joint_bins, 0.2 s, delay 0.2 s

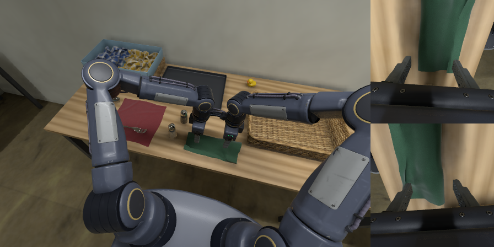R joints -3 46 24 102 -46 53 -34, 446 -62 75, 0 0 -100, 100 0 0, 75. L joints 17 58 54 103 -69 71 -20, 440 62 75, 0 0 -100, -100 0 0, 76. Torso joints 569. Base. Head 15 55. Camera 43 19 712, 55 15 -82, 26 -97 0

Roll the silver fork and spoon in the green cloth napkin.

128 132 124 130 123 120 131 161 127 133 123 126 123 124 127 161 128 128 128 128 128 128
